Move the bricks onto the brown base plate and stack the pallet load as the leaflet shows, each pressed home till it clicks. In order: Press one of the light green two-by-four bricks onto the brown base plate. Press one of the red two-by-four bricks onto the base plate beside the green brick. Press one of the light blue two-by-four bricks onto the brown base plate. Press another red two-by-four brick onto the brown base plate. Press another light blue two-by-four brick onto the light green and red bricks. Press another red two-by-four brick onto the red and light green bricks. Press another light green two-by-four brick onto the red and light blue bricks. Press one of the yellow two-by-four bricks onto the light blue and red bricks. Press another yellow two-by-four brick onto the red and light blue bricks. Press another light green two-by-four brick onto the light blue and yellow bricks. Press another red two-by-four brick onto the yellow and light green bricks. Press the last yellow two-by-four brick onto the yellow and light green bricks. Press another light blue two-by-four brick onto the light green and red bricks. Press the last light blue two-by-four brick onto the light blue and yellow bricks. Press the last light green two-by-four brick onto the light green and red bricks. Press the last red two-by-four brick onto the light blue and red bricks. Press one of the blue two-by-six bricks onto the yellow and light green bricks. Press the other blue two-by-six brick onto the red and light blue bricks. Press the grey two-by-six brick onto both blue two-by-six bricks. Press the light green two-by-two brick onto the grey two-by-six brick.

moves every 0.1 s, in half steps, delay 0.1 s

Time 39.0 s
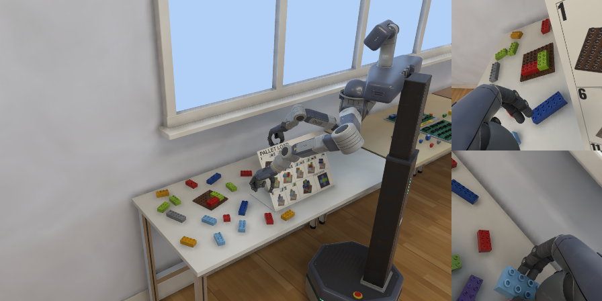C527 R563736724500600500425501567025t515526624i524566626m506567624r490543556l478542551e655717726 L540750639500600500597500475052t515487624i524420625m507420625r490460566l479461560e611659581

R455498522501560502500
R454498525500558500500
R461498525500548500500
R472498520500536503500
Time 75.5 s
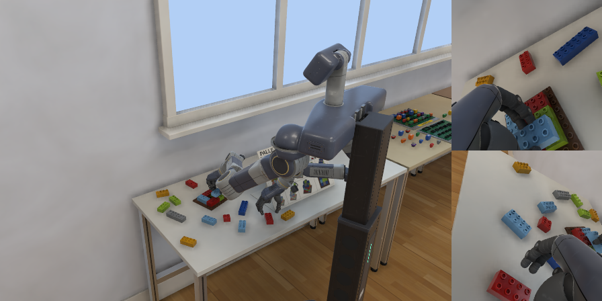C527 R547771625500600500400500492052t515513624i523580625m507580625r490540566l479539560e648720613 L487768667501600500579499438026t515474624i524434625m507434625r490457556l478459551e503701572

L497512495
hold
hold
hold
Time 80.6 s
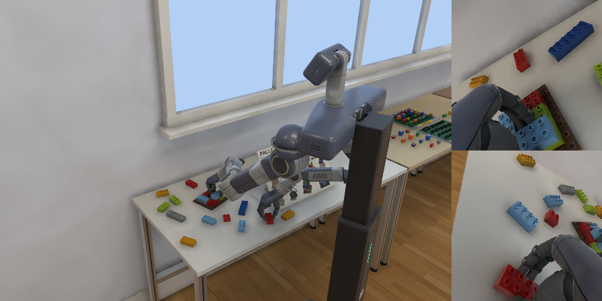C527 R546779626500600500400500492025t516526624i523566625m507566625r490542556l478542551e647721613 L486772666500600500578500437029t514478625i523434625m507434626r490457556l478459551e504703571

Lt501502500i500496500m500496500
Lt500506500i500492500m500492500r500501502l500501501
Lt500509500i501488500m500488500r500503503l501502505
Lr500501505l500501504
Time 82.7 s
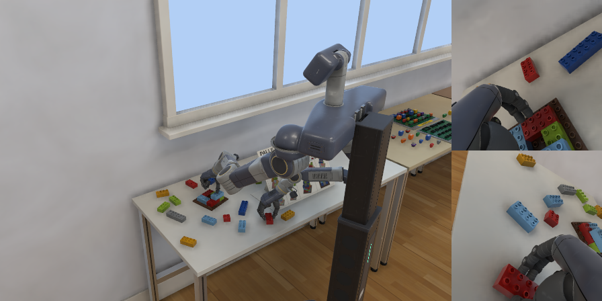C527 R546779626500600500400500492025t517526624i523566625m507566625r490543556l478542551e647721613 L480769670500600500578500437052t514486624i524420625m507420626r490460566l479461559e504698577

L503532493t501500500
L500538493
Lt503500501
L501534492
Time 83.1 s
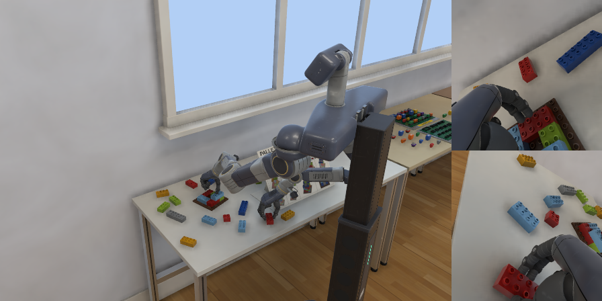C527 R547779625500600500400500492025t517526624i523566625m507566625r490543556l478542551e647721613 L480770671501600500577499437053t513487624i524420625m507420626r490460566l479461559e505698578

L501534492t504499501
Lt505499501
R498488501 L501520492
R498466501 L501494492t506499501
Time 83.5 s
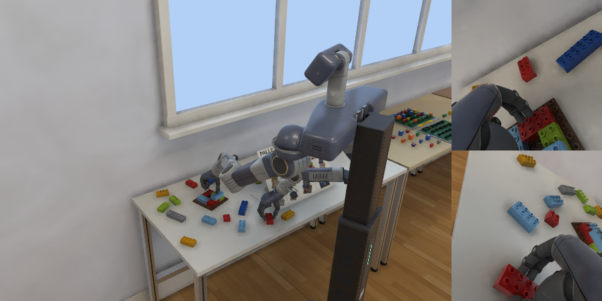C527 R547778625500600500400500492025t517526624i523566625m507566625r490543556l478542551e647721613 L480770671502600499577498437052t513487624i524420625m507420626r490460566l479461559e505698578

R500454500 L502476479t505500501e476506466
R502454499 L503464453t502501501e464512440
R502466496 L507470421t498500500e465526414
R502484496 L510484397t497500500e477536396
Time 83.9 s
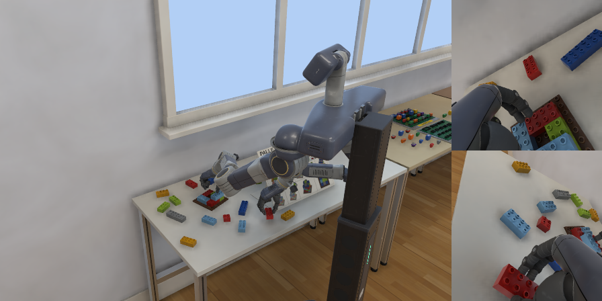C527 R546769626500600500400500492025t517526624i523566625m507566625r490543556l478542551e648721613 L480765664500600500578500437052t518487625i524420625m507420626r490460566l479461559e499702565

L509496393e490538394
L508502401e501536401
R500500500 L506506412e509530413
L506508422e514524423
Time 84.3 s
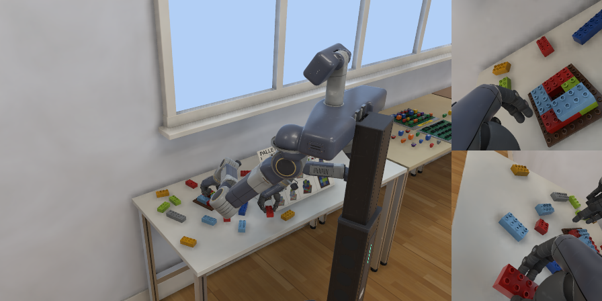C527 R546769625500600500400500492025t517526624i523566625m507566625r490543556l478542551e647721613 L482764642500600501578501437052t515486625i524420625m507420626r490460566l479461559e498710543

L506508429e519520430
L505510432e521520433
L505510435e522516438
L506508439e522512442
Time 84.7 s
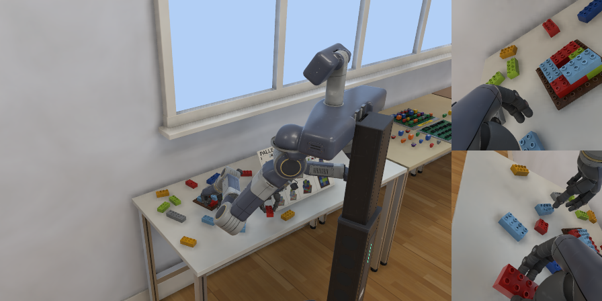C527 R546768626500600500400500492025t517526624i523566625m507566625r490543556l478542551e647721613 L482766626500600500578500437052t515486625i524420625m507420626r490460566l479461559e503714528

L505506455e517506458
hold
R502500499t502533487m498483493 L502500496
hold
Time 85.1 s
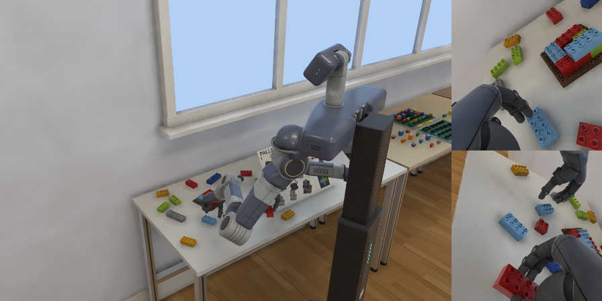C527 R546768625500600500400500492025t517526624i523566625m507566625r490543556l478542551e647721613 L483767619500600500578500437052t515486625i524420625m507420626r490460566l479461559e506715522

hold
hold
B500501501
B503506509
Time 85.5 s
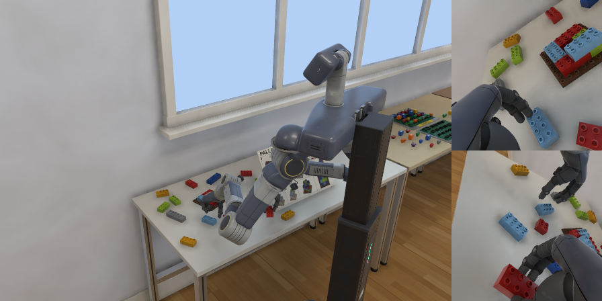C527 R546768625500600500400500492025t516526624i523567625m505566625r490543556l478542551e647721613 L483767619500600500578500437052t515486625i524420625m507420626r490460566l479461559e505715522

B508515524
B514525541
L493502493502500499500 B518534554
B520540561
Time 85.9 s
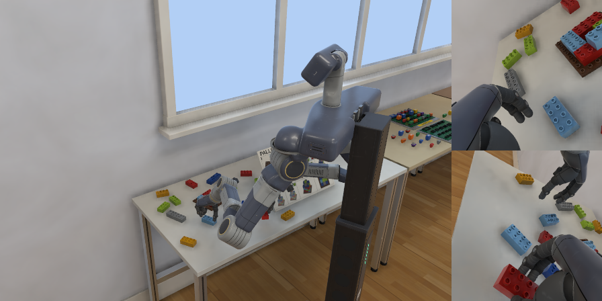C527 R534768617500600500401500483025t516526624i523567625m505566625r490543556l478542551e631721613 L471767604500600499583500444052t515486625i524420625m507420626r490460566l479461559e501715507

Rt501533487 B521542564
L504498498 B520540563
B517535556
B514527543
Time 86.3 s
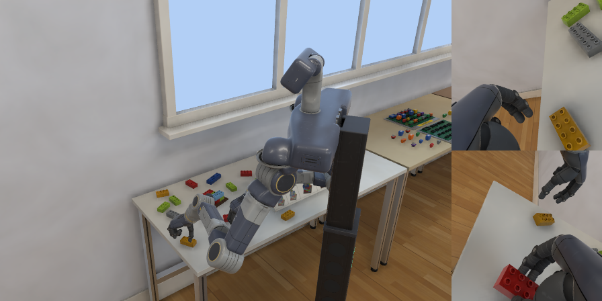C527 R507769593500600500406501465025t515526624i523567625m505566625r490543556l478542551e605721609 L448768568500600500592500461052t515486625i524420625m507420626r490460566l479461559e497715480

B509517528
B504507512
hold
hold
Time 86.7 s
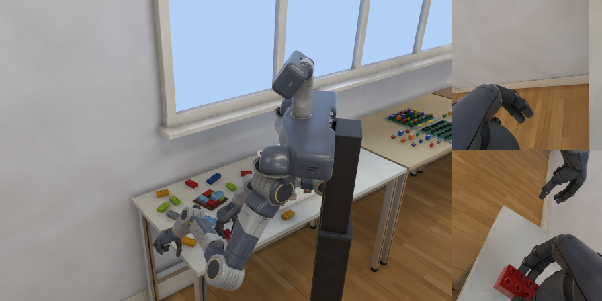C527 R499768583500600501409501458025t515526624i523567625m505566625r490543556l478542551e599721607 L442767554500600501595500468052t515486625i524420625m507420626r490460566l479461559e497715473

hold
hold
hold
hold
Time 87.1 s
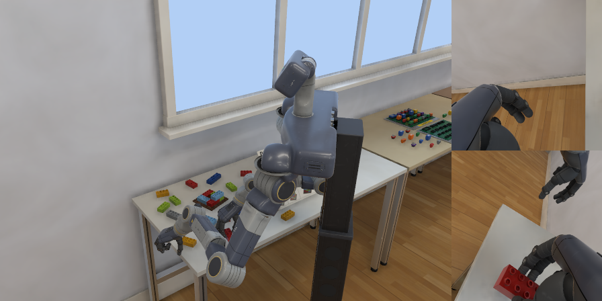C527 R500768584500600500409500458025t515526624i523567625m505566625r490543556l478542551e598721607 L442767556500600500595500468052t515486625i524420625m507420626r490460566l479461559e497715473

hold
hold
hold
R495496528500524500500
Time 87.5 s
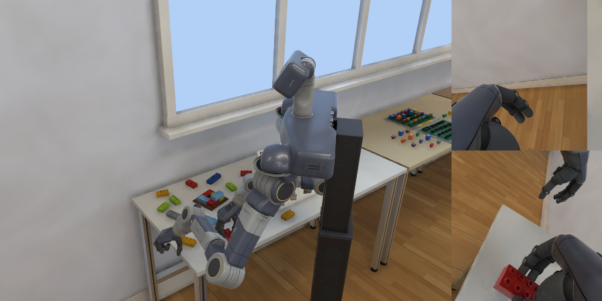C527 R499768584500600500409500458025t515526624i523567625m505566625r490543556l478542551e598721607 L442767555500600500595500468052t515486625i524420625m507420626r490460566l479461559e497715473

R490494555500546500500
R489492567500556500500
R488492572500560500500
R487492572501562502500
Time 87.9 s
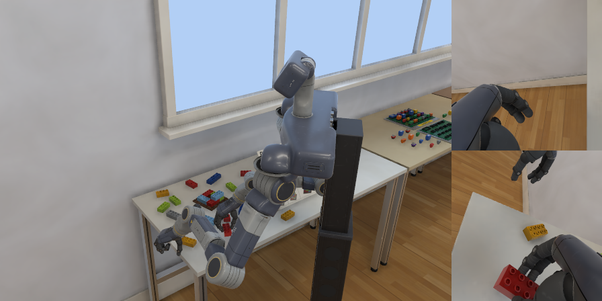C527 R497767596500600500400500491025t515526624i523567625m505566625r490543556l478542551e600720601 L442767555500600500595500468052t515486625i524420625m507420626r490460566l479461559e497715473

R487492572502562501500
R487492572502562499500
R487492572500562500500
R487492572500560500500
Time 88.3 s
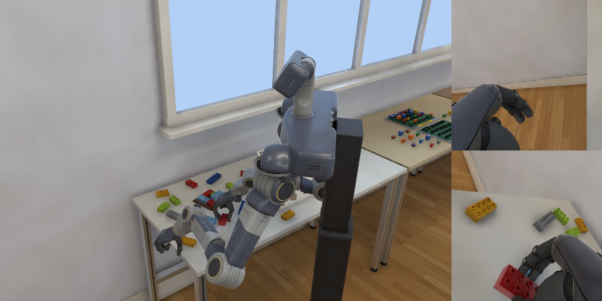C527 R494766612500600500408500538025t515526624i523567625m505566625r490543556l478542551e595723595 L442767555500600500595500468052t515486625i524420625m507420626r490460566l479461559e497715473

R487492574500560500500
R487492574500562500500
R487492572500562500500
R487492572502562499500
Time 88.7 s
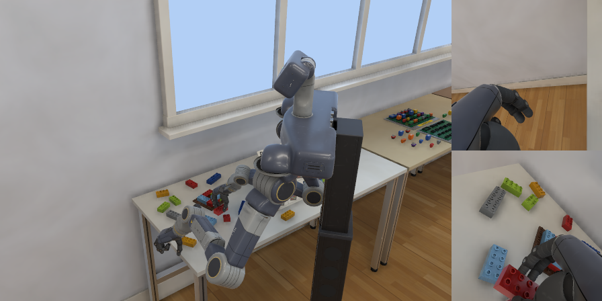C527 R490764628500600499435500576025t515526624i523567625m505566625r490543556l478542551e582728595 L442767555500600500595500468052t515486625i524420625m507420626r490460566l479461559e497715473

R487492572502562499500
R487492572500560500500
R488492572500560500500
R488494572502562499500
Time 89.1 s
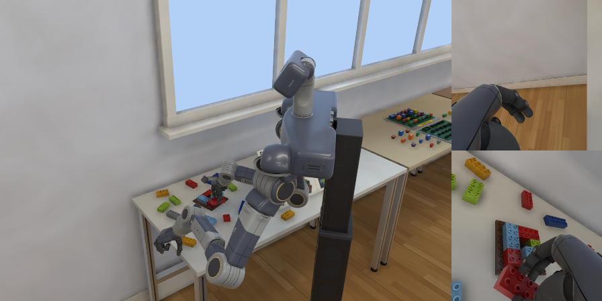C527 R487763644500600500477500597025t515526624i523567625m505566625r490543556l478542551e566731601 L442767555500600500595500468052t515486625i524420625m507420626r490460566l479461559e497715473

R487496572502562499500
R487498572500560500500
R487500572500560500500
R487500572500560500500
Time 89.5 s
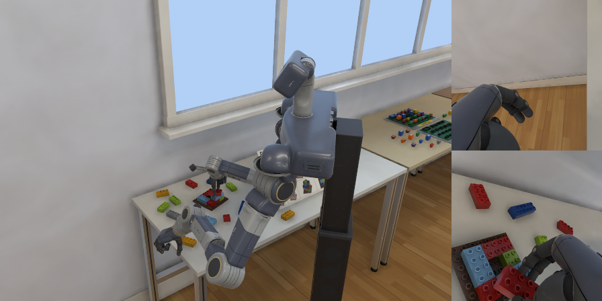C527 R484762661500600500524500597025t515526624i523567625m505566625r490543556l478542551e547729609 L442767555500600500595500468052t515486625i524420625m507420626r490460566l479461559e497715473

R488500570500560500500
R491502556500550500500
R493504543502536499500
R498508523502520501500
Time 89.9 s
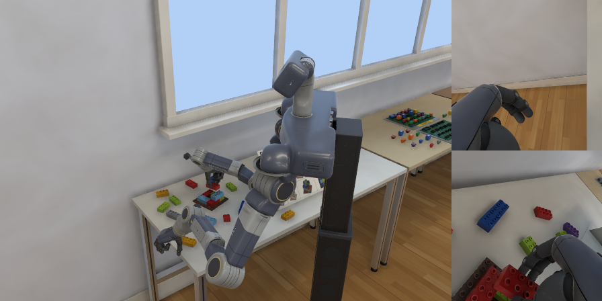C527 R481763675501600500561500579025t515526624i523567625m505566625r490543556l478542551e532723617 L442767555500600500595500468052t515486625i524420625m507420626r490460566l479461559e497715473

R500512506501506502500
R501508498
hold
hold
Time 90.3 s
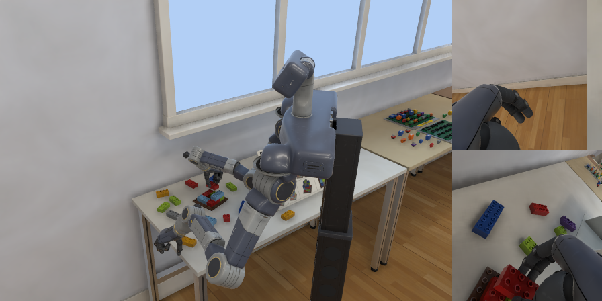C527 R480765677500600500565500576025t515526624i523567625m505566625r490543556l478542551e531723617 L442767555500600500595500468052t515486625i524420625m507420626r490460566l479461559e497715473

hold
R498500499500494500500
R495502497500490500500
R497516497
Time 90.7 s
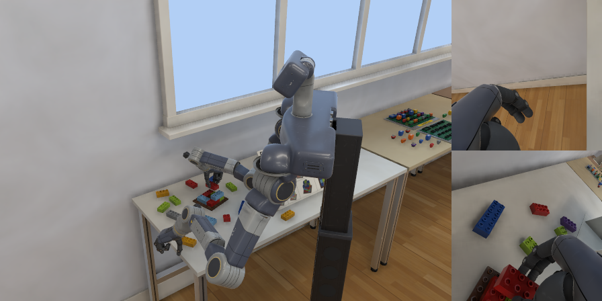C527 R480765676500600500563500578025t515526624i523567625m505566625r490543556l478542551e531723617 L442767555500600500595500468052t515486625i524420625m507420626r490460566l479461559e497715473

R499530498t501532488m501483493
R502524499
hold
hold
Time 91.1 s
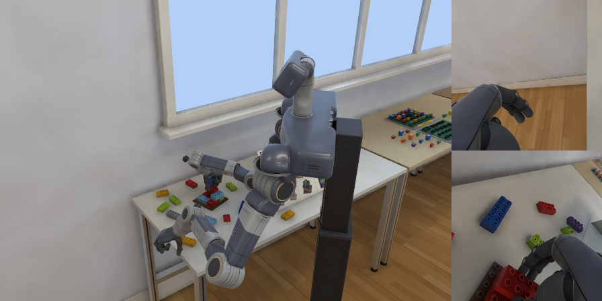C527 R479770676500600500562500579025t514526624i523566625m507566626r490543556l478542551e532723616 L442767555500600500595500468052t515486625i524420625m507420626r490460566l479461559e497715473

hold
Rt504533487m498482492
hold
R502498499
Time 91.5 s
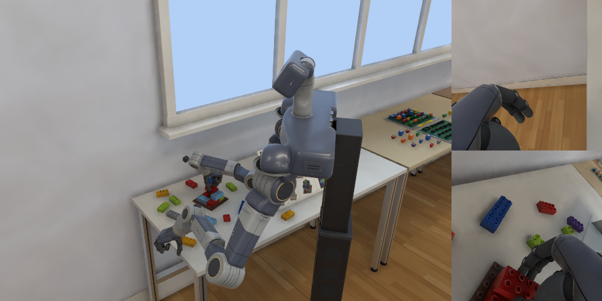C527 R479770676500600500562500579025t513526624i523566625m507566626r490543556l478542551e532723616 L442767555500600500595500468052t515486625i524420625m507420626r490460566l479461559e497715473

hold
hold
R506502498500506500500
R508506498500510500500
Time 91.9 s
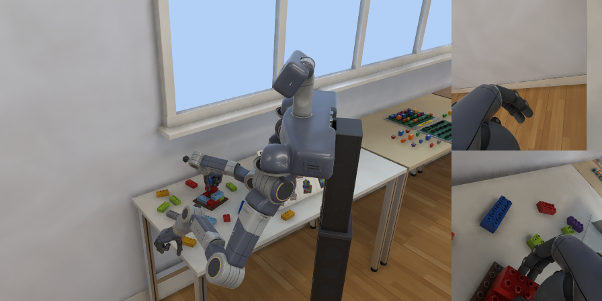C527 R480770676500600500562500578025t513526624i523566625m506566626r490543556l478542551e532723616 L442767555500600500595500468052t515486625i524420625m507420626r490460566l479461559e497715473

R505506496500508500500
R503506497t505533487
R502504499
hold
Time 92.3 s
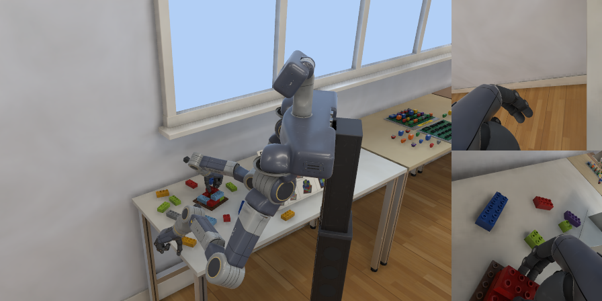C527 R480771676500600500566500575025t514526624i523566625m506566626r490543556l478542551e531723617 L442767555500600500595500468052t515486625i524420625m507420626r490460566l479461559e497715473

hold
R502508499
R502518499
R502526499
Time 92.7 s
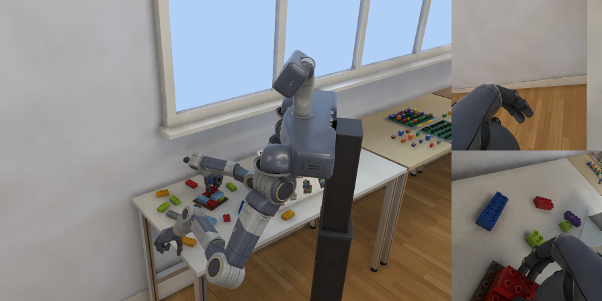C527 R480772676500600501566500575025t514525624i523565625m506566625r490543556l478542551e531723617 L442767555500600500595500468052t515486625i524420625m507420626r490460566l479461559e497715473

R502532499
R502530499t506534487m500483493
hold
hold
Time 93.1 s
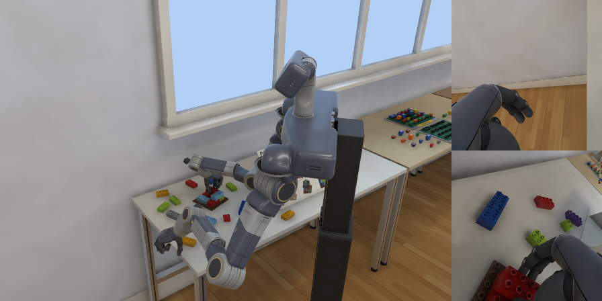C527 R480773676500600501566499575025t514525624i523565625m506565624r490543556l478542551e531722617 L442767555500600500595500468052t515486625i524420625m507420626r490460566l479461559e497715473

R501512498t502518495i499492498m499491497
R501498498t499500500i500499500m499500500
R502496499t500498500i500501500m500501500
R501490498t500498500i500502500m500502500
R498460494500496500500t500498500i500504500m500503500
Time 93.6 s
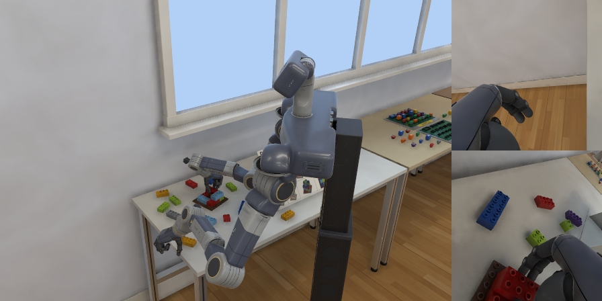C527 R480773676500600500566500575029t513522624i523566625m506567625r490543556l478542551e531723617 L442768556500600500595500468052t515486625i524420625m507420626r490460566l479461559e497715473

R490432492500488500500t501493500i500508500m500508500r500499502l500499501
R467442484500468500500t501490500i500512500m500512500r500500504l500500503
R443466474500448500500t501493500r500499504l500499503
R434488470500440500500t501497500r500499503l501498506
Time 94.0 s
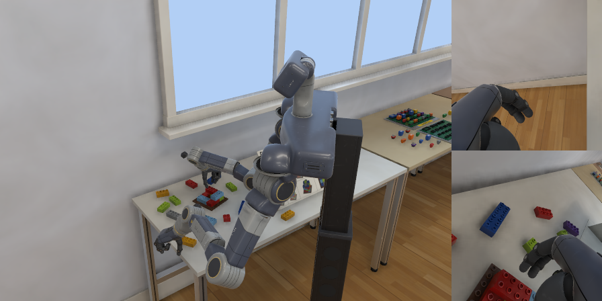C527 R475762673500600500552500586048t514514624i523577625m506577625r490543559l478541553e531723616 L442767555500600500595500468052t515486625i524420625m507420626r490460566l479461559e497715473

R434500470500440500500r500497504
R434508470501440502500r500498504l500500503
R434512470501440502500l501500502
R434514470501440502500r500500502
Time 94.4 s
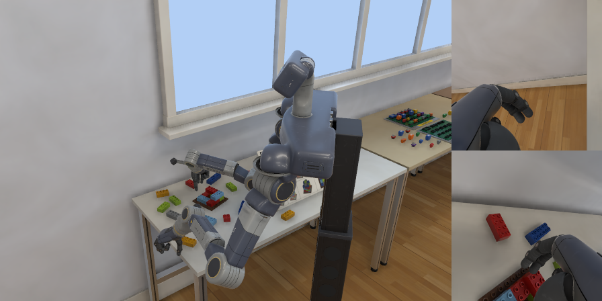C527 R459762667501600500508500600052t515513624i523580625m506580625r490540564l478539558e532723615 L442767555500600500595500468052t515486625i524420625m507420626r490460566l479461559e497715473

R432514471501440502500i501500500
R432514471500440500500r500500501
R434512470499438502500
R434512472499438502500
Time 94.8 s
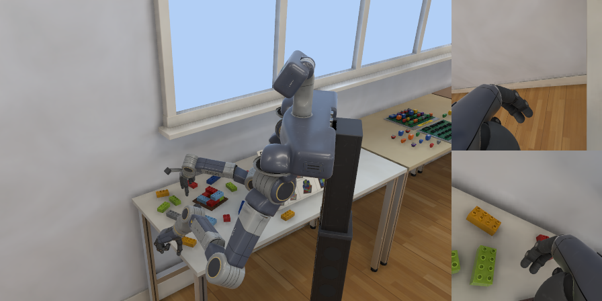C527 R444765660501600500462500593052t515513624i524580625m506580625r490540565l479539559e530722616 L442767555500600500595500468052t515486625i524420625m507420626r490460566l479461559e497715473

R434514472501440502500
R434514472501440502500
R436514472499442502500
R446512477499452502500
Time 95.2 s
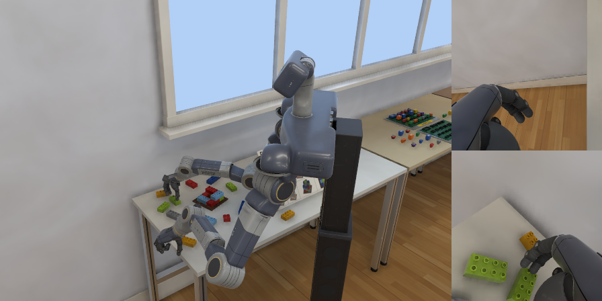C527 R429769654501600501424500565052t515513624i524580625m506580625r490540566l479539560e525719619 L442767555500600500595500468052t515486625i524420625m507420626r490460566l479461559e497715473

R460512484499464502500
R481508491498480501500
hold
R502498499
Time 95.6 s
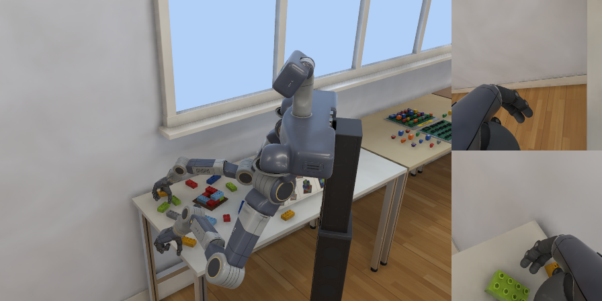C527 R422771651501600500412501547052t515513624i524580625m506580625r490540566l479539560e521716621 L442767555500600500595500468052t515486625i524420625m507420626r490460566l479461559e497715473

hold
R502502499t500504500i500496500m501496500
R502516499t500505500i500495500
R502530499t500505500i500495500m500496500
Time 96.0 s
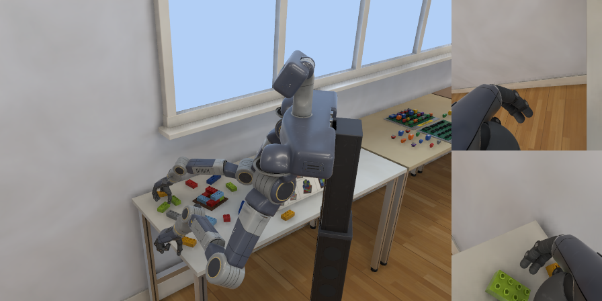C527 R422773651500600500412501547046t515516624i524577625m507577625r490540566l479539560e521716621 L442767555500600500595500468052t515486625i524420625m507420626r490460566l479461559e497715473

R500532500t500504500i500495500m500496500
R502526499t500504500i500495500m500496500
R502514499t500504500i500496500m500496500
Rt500504500i500496500m500496500
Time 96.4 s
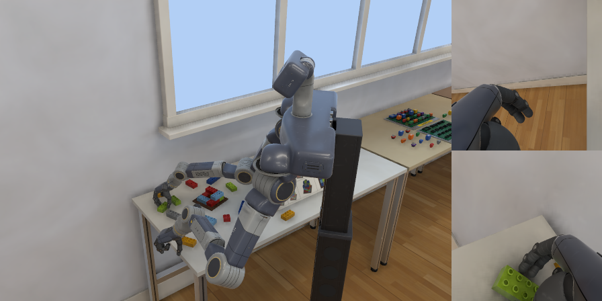C527 R421779651500600500412501547036t515521624i524571625m506572625r490540566l479539560e520715621 L442767555500600500595500468052t515486625i524420625m507420626r490460566l479461559e497715473

Rt500504500i500496500m500496500
Rt500504500i500496500m500496500
Rt500505500i500495500m500496500
Rt500499500i499500500m500496500
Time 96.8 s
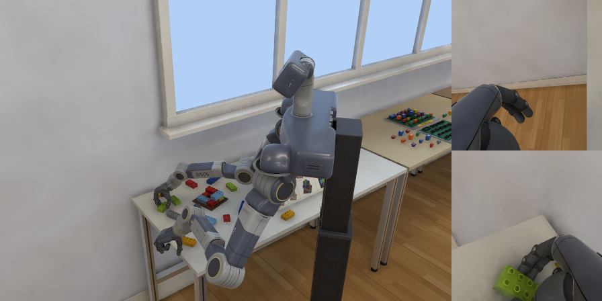C527 R421779651500600500412500547029t515524625i524567626m506568625r490540566l479539560e520715621 L442767555500600500595500468052t515486625i524420625m507420626r490460566l479461559e497715473

Rt500507498i499497499m500498499
Rt502521494i498491497m499493497r500501498l500500498
R504494499t503532489i498485496m499488495r500500497l500500497
R504468499t504534488i498483495m499485494r500500497l501500497
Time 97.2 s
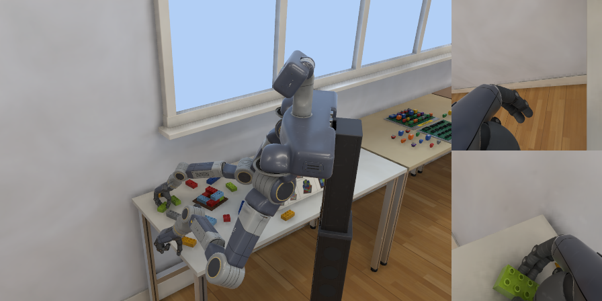C527 R421779651500600500412500547027t515525624i523567625m506567625r490540564l479539558e520715621 L442767555500600500595500468052t515486625i524420625m507420626r490460566l479461559e497715473

R507440502i498482494r500500497l501501497
R527430509501504502500t503532488r500500497
R555438518500508500500m500485494r500500497l500500498
R581466530500510500500r500501497l500500498
